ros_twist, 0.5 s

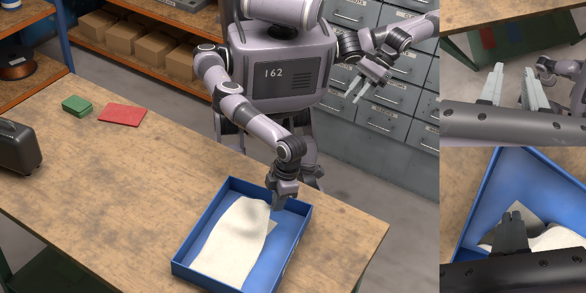R 610 -144 72, 1 -9 -100, 100 7 1, 2. L 334 155 199, 22 -60 -77, -94 -34 -1, 29. Camera 1512 -472 1146, -73 13 -67, 17 99 1

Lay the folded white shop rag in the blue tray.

right_twist: {linear: {x: 0.017, y: -0.013, z: -0.057}, angular: {x: 0.20, y: 0.02, z: 0.00}}
right_gripper: {position: 0.000}
left_twist: {linear: {x: 0.000, y: 0.000, z: 0.000}, angular: {x: 0.00, y: 0.00, z: 0.00}}
left_gripper: {position: 0.029}
